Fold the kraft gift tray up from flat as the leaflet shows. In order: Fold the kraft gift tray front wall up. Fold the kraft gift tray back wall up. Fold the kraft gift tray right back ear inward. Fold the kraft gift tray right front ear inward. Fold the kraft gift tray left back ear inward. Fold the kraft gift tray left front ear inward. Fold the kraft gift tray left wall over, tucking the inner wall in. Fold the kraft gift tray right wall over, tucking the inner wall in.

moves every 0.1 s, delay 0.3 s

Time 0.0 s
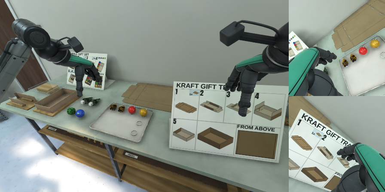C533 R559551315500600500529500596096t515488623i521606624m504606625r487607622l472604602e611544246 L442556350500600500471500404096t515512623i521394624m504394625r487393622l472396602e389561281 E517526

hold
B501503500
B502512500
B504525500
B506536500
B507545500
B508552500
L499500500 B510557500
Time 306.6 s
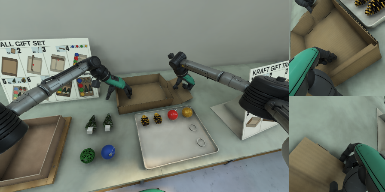C546 R558618381489599496597512523028t516517607i516577608m506544574r490541566l479539560e583554305 L470615359491600500403491477096t515512623i521395625m504394625r488393622l472396602e423556280 E486538

R490491499
R491486500i500494498 L498514498
R492485500i501492498 L498513498m498494500
R493485500i501491497
R492486500i501490496
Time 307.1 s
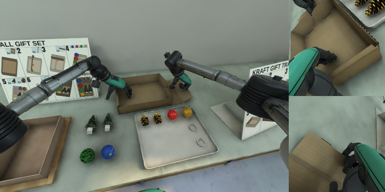C546 R554615380489599497597511523031t516517607i516582609m506543574r490541566l479539560e581553305 L470615359491600500403491477096t515512623i521395625m504395626r488393622l472396602e423556280 E486538

R490487500i501488496 Lm499495500
R489488499i501487495
R488488499i502486495 L499513499
R487489499i502485494
R487490499i502484494 Lm499495501
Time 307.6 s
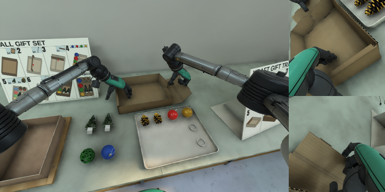C546 R549607379489599496597511523030t516517607i515583609m506541572r490541566l479539560e581550306 L470615359490600500403491477096t515512623i521395625m504393625r488393622l472396602e423556280 E486538

R487490499i502482493
R487490499i502481492m499504505
R486490499i503480492
R485492499i503479491m499505506
R484495498i503485493m500505505
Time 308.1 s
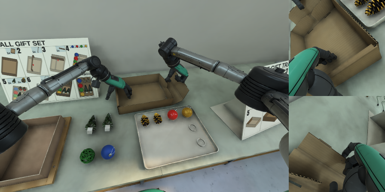C546 R544602378489599496597511523030t516517607i515584609m507540570r490541566l479539560e579548307 L470615359490600500403491477096t515512623i521395625m504394625r488393622l472396602e423556280 E486538

R485496498i501495498m500502502
R486496499i500498500
R485496499i499501501m500501501e492492504
R485497499i498503502m500499500
R486498499i498505503m500499499
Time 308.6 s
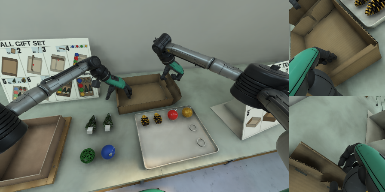C546 R536597376489599497597512523023t516517607i518565602m506546576r490541566l479539560e575547309 L470615359490600500403491477096t515512623i521395625m504393625r488393622l472396602e423556280 E486538

R486500498i498506504e492495503
R486501498i498506504m500499499
R485502499i498505503m500499499e490494503 Lm500495500
R484503498i498504502m500499499
R484503498e490493503
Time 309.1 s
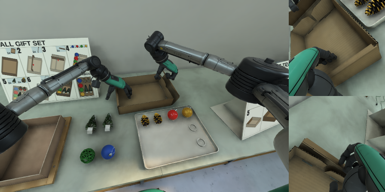C546 R528595374489599497597512523027t516517607i517574606m506545576r490541566l479539560e571544311 L470615359491600500403491477096t515512623i521395625m504393625r488393622l472396602e423556280 E486538

R485504498i499501500
R488505498
R490505499 Lm499496501
R493504500i499499500
R496503501
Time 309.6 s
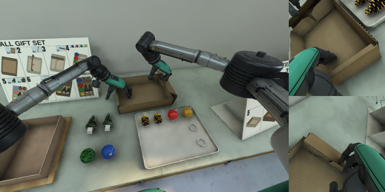C546 R521596372489599497597511523029t516517607i516578608m506544575r490541566l479539560e566541312 L470615359490600500403491477096t515512623i521395625m504393625r488393622l472396602e423556280 E486538

hold
Ri499499500
hold
Ri499499500
Ri499499500
R499503502
R498503502500500500500i499499500
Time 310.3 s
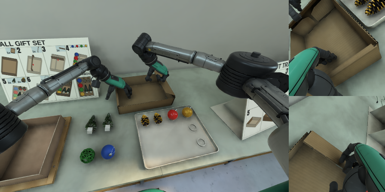C546 R518596371489599497597512523028t516517607i516577608m506544575r490541566l479539560e564542312 L470615359490600500403491477096t515512623i521395625m504393625r488393622l472396602e423556280 E486538

R498503502i499499500 Lm500496502
R498504501
R497504501
R497504501
R498503501500500500500 Lm499496500
R499503501
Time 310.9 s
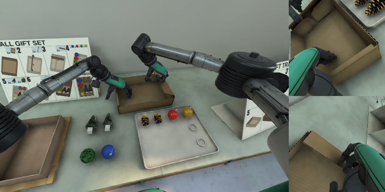C546 R517597371489599497597511523028t516517607i516576607m506544575r490541566l479539560e563542312 L470615359491600500403491477096t515512623i521395625m504394626r488393622l472396602e423556280 E486538

hold
hold
R502501502i499501501
R506500503
R512498504
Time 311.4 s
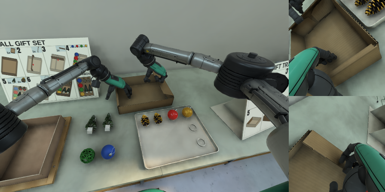C546 R517598371489599497597511523028t516517607i516576607m506544575r490541566l479539560e563542312 L470615359491600500403491477096t515512623i521395625m504393625r488393622l472396602e423556280 E486538

R517496505
R522496505499499501500
R526498507
R527499508
R526499508
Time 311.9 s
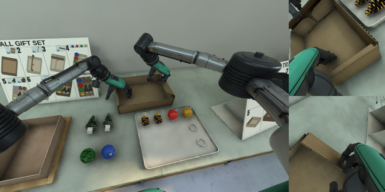C545 R518593372489599497596511524028t516517607i516577608m506544575r490541566l479539560e565539311 L466613359491600500403491476096t515512623i521395625m504393625r488393622l472396602e419553279 E486538

R526502509
R526504509i500500499
R526501508
R525496508500500501500
R523490508500500502500
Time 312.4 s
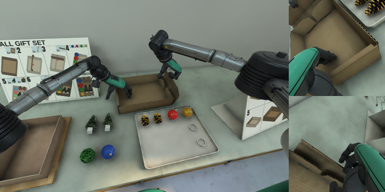C546 R537595375488599497596512524028t516517607i516577608m506544574r490541566l479539560e578540309 L470615359491600500403491477096t515512623i521395625m504393625r488393622l472396602e423556280 E486538

R521487508499500503500
R522490509499500503500
R525496509499500503500
R526500509499500503500
R526501510
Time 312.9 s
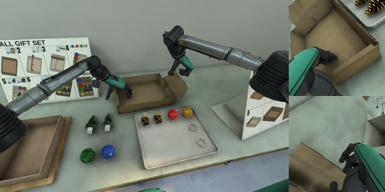C546 R548591378486599496596515524028t516517607i516577607m506544574r490541566l479539560e584538307 L470615359491600500403491477096t515512623i521395625m504393625r488393622l472396602e423556280 E486538

R524501509500501502500
R521501508
R515502506499500501500
R509502505
R504502504
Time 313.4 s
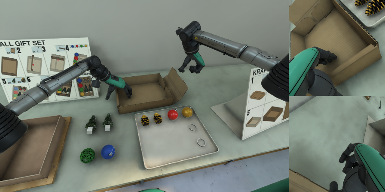C546 R561589382481598495595520524028t516517607i516577607m506544574r490541566l479539560e589537304 L470615359491600500403491477096t515512623i521395625m504394625r488393622l472396602e423556280 E486538

R501501502500500500500
R500501502 Lm500497500
hold
R500502502i500500501
Rt501498504i500503506m500500504r500499501
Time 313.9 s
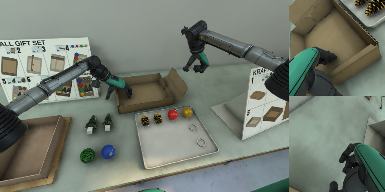C546 R566589383480598495595521524028t516517607i516577607m506544574r490541566l479539560e590537304 L470615359491600500403491477096t515512623i521395625m504393625r488393622l472396602e423556280 E486538

Rt501491512i500512514m499501520r500498512l500499504
Rt502481516i502522515m498522541r498509538l501500526
Rt497477512i504523509m498555544r496546553l497524546 Lm499497502
Rt500481504i505513503m499553528r496564540l492559538
Rt499491500i503504500m500537508r499548515l492562515
Rt499495499i502501500m500517500r501522500l496536498
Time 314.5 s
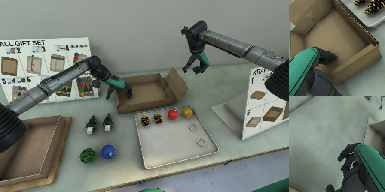C546 R566589384480598495595521523058t518503622i517597624m505554609r489542595l480537577e590537304 L470615359490600500403490477096t515512623i521395625m504393624r488393622l472396602e423556280 E486538

Rm500508499r501511498l500512495
Rl501505497
Rt500502501i500498501m500499500r500502499l501503498
R501502502m500498500
R502504502t500506501i500497501m500496500r500497500l499499501
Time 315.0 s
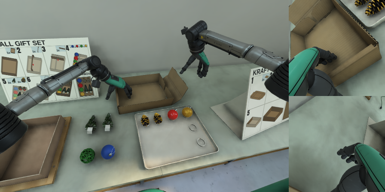C546 R566589384480598495595521523096t515488623i521606624m504606626r487604622l472600605e590537304 L470615359490600500403491477096t515512623i521395625m504394625r488393622l472396602e423556280 E486538

R503507502t500506501i500494501m500496500r500495500
R502509503t500506501i500494501m500492500r500492500l500496502
R501512503i500495500m500495500r500495500
R498515502t500506500i500497500m500495500r500495500
R496518501t500507500i500497500m500495500r500495500l500496502 Lm500496501
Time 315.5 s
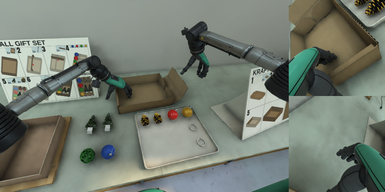C546 R567591384480598495595521523092t515493624i521600626m504601625r487601622l472599605e591538304 L470615359490600500403491477096t515512623i521395625m504394625r488393622l472396602e423556280 E486538

R495517501i500496500m500495500
R493510500t500499499m500496500r500497500
R490504498t500500499i500497500
R485500497t500504500i500499500
R482497497t500513500i500495500m500497499 Lm499496501
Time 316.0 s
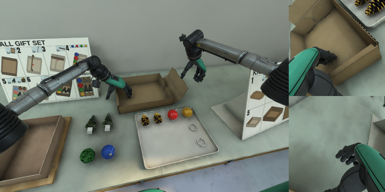C546 R566598384480598495595521523076t515503625i521594626m504593625r487593622l473593608e590540304 L470615359491600500403491477096t515512623i521395625m504394625r488393622l472396602e423556280 E486538

R481496498t500499500i500499500m500499500
R483495499t500496500i500499500r500499500
R484494498
R485493498r500499500l500499500
R485495498t500497500m500499500r500499500
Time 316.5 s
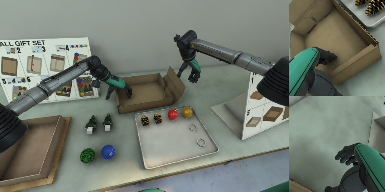C546 R557597381480598495595521523067t515508625i521590626m504590625r487592622l472593608e587540305 L470615359490600500403491477096t515512623i521395625m504394625r488393622l472396602e423556280 E486538

R484498499t500500499i500498500m500498500r500498500l500498501
R484500498t500504500l500499501
R483501498t501515500i500493500m500496500r500497500l500497501
R483501498t501527497i500486499m500491499
R483501498t501523496i500486499m500491499r500497500l500498500
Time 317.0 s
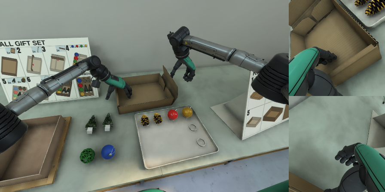C546 R548594379480598495595521523068t515506624i521589626m504589625r488590622l472591608e584539307 L470615359490600500403491477096t515512623i521395625m504394625r488393622l472396602e423556280 E486538

R483502498t499487500i500503500m499500500l500499500
R484504498i500506500m500501501r500496500l499498500
R486505498t499473501i500507500m500503500r500498500l499502499
R488505499i500501500m500499500r500497500l499503498
R492504500t500489499i500501500m500501500r500499500l499505498
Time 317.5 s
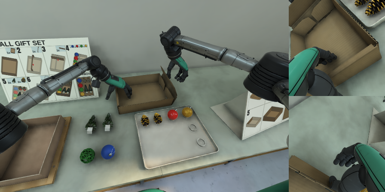C546 R539594377480598495595521523044t515522623i521579625m504582625r488586622l474583611e579540309 L470615359490600500403491477096t515512623i521395625m504394625r488393622l472396602e423556280 E486538

R495503500t500494500m500500501l499504498
Rt500497500l499504498
Rt500500501l499504498
Rt500501500m500500499l499504498
Rt500502500l499504498
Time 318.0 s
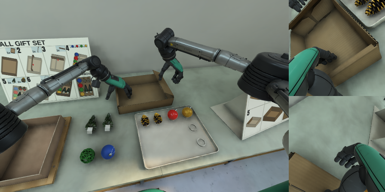C546 R535595376480598495595521523065t515503624i521583625m504583625r488583622l473582611e577540309 L470615359490600500403491477096t515512623i521395625m504394625r488393622l472396602e423556280 E486538

Rt500503500l499505498
R500503502i500499500l499503498
R500504501t500511500i500495500m500497500r500499500l499502498
R499506501500500499500t501523498i500489499m500494499
R498507502t501526497i500487498m500492499r500498500l500500498
R498507502500501499500t500498500i500503500m500500501
R498508501500501499500t499487502m500503501
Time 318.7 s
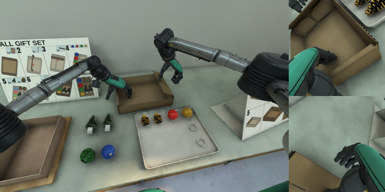C546 R534595376479598495595521524060t515507624i521582625m504583625r488583622l473583611e577541309 L470615359491600500403491477096t515512623i521395625m504393625r488393622l472396602e423556280 E486538

R498509501500500499500t499483503i500506502m500502501r500498500l500498500
R497508501t499486501i500501500
R497507500500500499500t499490500l500499500
R497508500500500498500t499494500i500499500m500499500r500498500l500499500
R498509501r500499500
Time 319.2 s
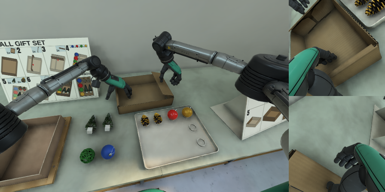C546 R533598376481598496595520523047t515518624i521580625m504580625r488581622l473583609e576542310 L470615359490600500403491477096t515512623i521395625m504394625r488393622l472396602e423556280 E486538

R498508501t500499500
R498508501t500504500i500498500m500498500r500498500l500498500
R499508501500500498500t500505500
R499509501t500506500
R500509501i500498500m500499500r500499500l500499500
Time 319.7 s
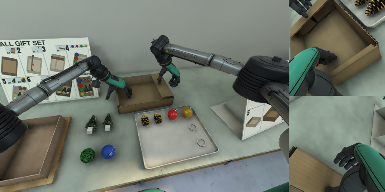C546 R532601375482598496596518523053t515510624i521578626m504578625r488579622l473581609e575543310 L470615359490600500403491477096t515512623i521395625m504394625r488393622l472396602e423556280 E486538

R501509501500500499500t500501500i500499500l500499500
R501508502t500508499i500495499m500497499r500499500l500499500
R501507502t501518497i500491498m500495499
Rt502528494i500486497m500492498
R501504502t500498501i500504501m500502501
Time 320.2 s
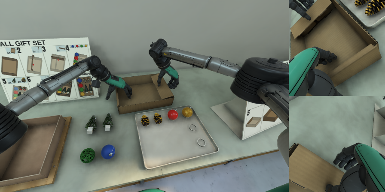C545 R528602375484599496596516524047t515514624i521576625m504576625r488577622l473579609e570542310 L466613359491600500403491476096t515512623i521395625m504393625r488393622l472396602e419553279 E486538

Rt500491502i500506501 Lm500496501
Rt499487502i500507501m500505501 Lm500496500
Rt500491501i500502500m500501500
hold
hold
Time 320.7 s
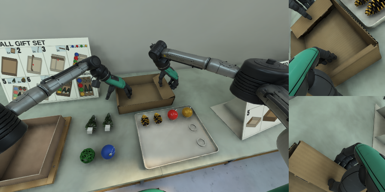C546 R532605375484599496596516523039t515520624i521575625m504575625r488576622l473578609e574544310 L470615359490600500403491477096t515512623i521395625m504393625r488393622l472396602e423556280 E486538

Rt500499500
Rt500501500 Lm500497501
R500503502500500499500t500502500
R501505502t500503500
R501506503499499499500t500503500 Lm500497502
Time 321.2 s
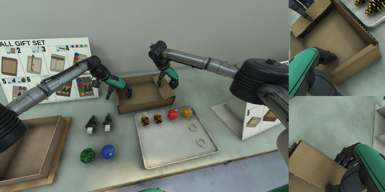C546 R532605375484599496596516523046t515514625i521576625m504575625r488576622l473578609e574544310 L470615359490600500403491477096t515512623i521395625m504393625r488393622l472396602e423556280 E486538

R501507503499499498500t500504500
R501508502500500498500
R501509502500500498500t501505499
R502509502500500498500
R503510502500500498500
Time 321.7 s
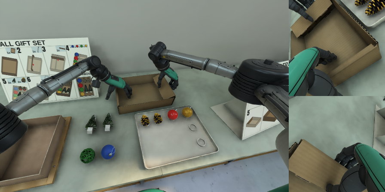C546 R532606375486599496596515524045t514515625i521576625m504575625r488576622l473578609e573545310 L470615359490600500403491477096t515512623i521395625m504393625r488393622l472396602e423556280 E486538

R504510502500500497500t502505500 Lm500498501
R504510503500500497500t501506500
R504509503501501497500
R504507503501501497500t501506500
R505507503t502506500
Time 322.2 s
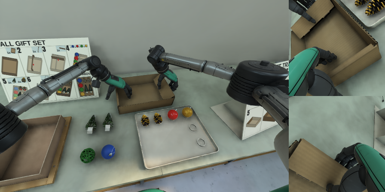C545 R529608375489599496596511525044t515516624i521576625m504575625r488576622l473578609e568544310 L466613359491600500403491476096t515512623i521395625m504393626r488393622l472396602e419553279 E486538

R505507503500500498500
R504506503500500498500
R503505502t502507499
hold
hold
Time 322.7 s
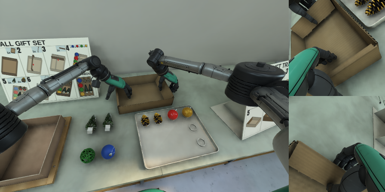C545 R531610376493600498597508524043t514517625i521576625m504575625r488576622l473578609e567545310 L466613359491600500403491476096t515512623i521395625m504393625r488393622l472396602e419553279 E486538

Rt501504500i500499500m500498500r500498500l500497500
R503505502t500501500i500493500m500493500r500493500l500492500 Lm500499501
Ri500489500m500488500r500488500l500487500 Lm500499500
R502506502t500501500i500495500m500495500r500495500l500495500
R501505502t500501500i500495500m500495500r500494500l500495500
R500505502i500495500m500495500r500494500l500495500
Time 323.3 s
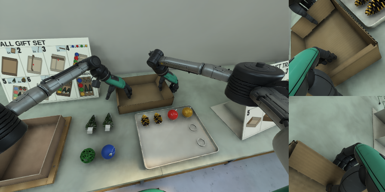C545 R531610376493600498597507524039t515514624i521569625m504568625r488569622l472570609e567545310 L466613359491600500403491476096t515512623i521395625m504393625r488393622l472396602e419554279 E486538

R499504502l500495500 L499513499
R499504502i500495500m500495500r500494500l500495500 Lm499499502
R499503501i500495500m500495500r500494500l500495500
R500503501i500495500m500495500r500494500l500495500
R500503502i500495500m500494500r500494500l500495500 L498513498
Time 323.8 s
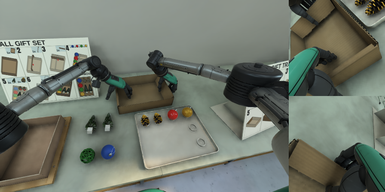C546 R535614376494600498597507524034t514512624i521562625m504560625r488560622l472562609e570548310 L470615359490600500403491477096t515512623i521395625m504394624r488393622l472396602e424556280 E486538

R500503502i500495500m500494500r500495500l501495500
Ri500495500m500497500r500499499l501496500 Lm500498503
Rt501508500i500498500r500498499l500495500
R499503501t502523497i499493497m501495497r500497498
Rt503538491i499486493m501491495r501496498
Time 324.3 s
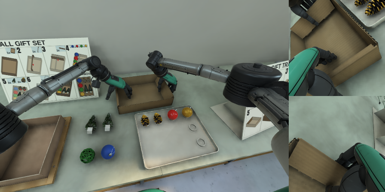C546 R535614376494600498597507524027t515512625i521554626m504554626r488554622l473554609e570548310 L470615359491600500403491477096t515512623i521395625m504394625r488393622l472396602e423556280 E486538

Rt504546484i498480489m501488493r501494497l501497499
Rt504542485l502497499 Lm499498501
Rt504541484i497478490m501485493l502497499
Rt503540484i497478490m500485494 L498514498m499497500
hold
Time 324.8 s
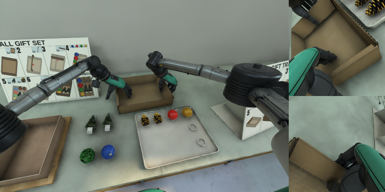C546 R535614376494600498597506524014t516523624i522551624m505552624r488552621l473551609e570548310 L470615359491600500403491477096t515512623i521395625m504394626r488393622l472396602e423556280 E486538

hold
R497500501499500502500
R497500502499500503500 Lm499496501
R497500502499500504500
R497499501499500505500
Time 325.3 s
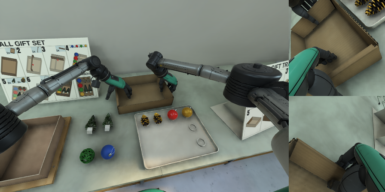C546 R535614376494600498597506524012t515523624i521550625m506550625r488551620l473550609e570548310 L470615359491600500403491477096t515512623i521395625m504394625r488393622l472396602e423556279 E486538

R497499501499500505500
R497500501499500505500
R497499501498500505500l499499499
R497499501498500505500
R497499501499500505500
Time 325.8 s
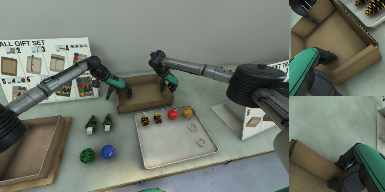C546 R535614376488599496596513524012t515523624i521550625m506550626r488551620l473549609e573548309 L470615359491600500403491477096t515512623i521395625m504394625r488393622l472396602e423556279 E486538

R497499501
R497499501499500503500 Lm499496501
Rm500485492r500498500
Ri498479489l501501501
Lm499495501
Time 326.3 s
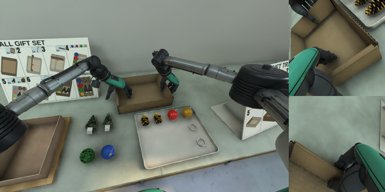C546 R535614376483598495596518523012t515523624i521550625m506550626r488551620l472549608e574548309 L470615359491600500403491477096t515512623i521395625m504394625r488393622l472396602e423556279 E486538

Rm502486492r501496499
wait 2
R497499501
R497499502
R498499502
R499499502
hold
R499499502500500501500
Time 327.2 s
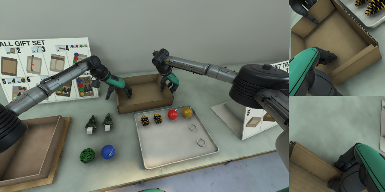C546 R535614376482598495596518523011t515523624i521549625m503550625r488550621l473550609e574548309 L470615359491600500403491477096t515512623i521395625m504394625r488393622l472396602e423556279 E486538

R500499503
hold
hold
R500499502
hold
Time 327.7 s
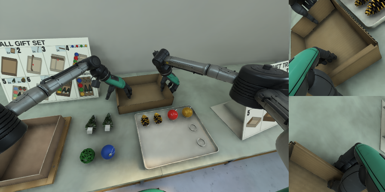C546 R536614376482598495595518524011t515523624i521549625m503549625r488549621l473550609e575548309 L470615359491600500403491477096t515512623i521395625m504393625r488393622l472396602e423556279 E486538

hold
hold
Rt504541483i498481490r500499500
hold
R500497502
Lm499496500
R500497501r500497499
L499513498
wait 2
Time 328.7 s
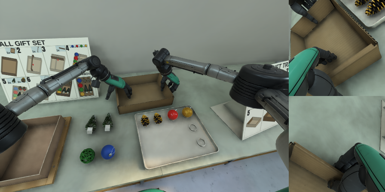C546 R536614376482598495595518524011t514523624i520549625m503549625r488549622l473550609e575548309 L470615359491600500403491477096t515512623i521395625m504393625r488393622l472396602e423556279 E486538

R501499502 Lm499496502
R502499502
R503499502 Lm499497502
R504499502
R502500502
R501500502 L498513498m500500501
R501500501 Lm500501502
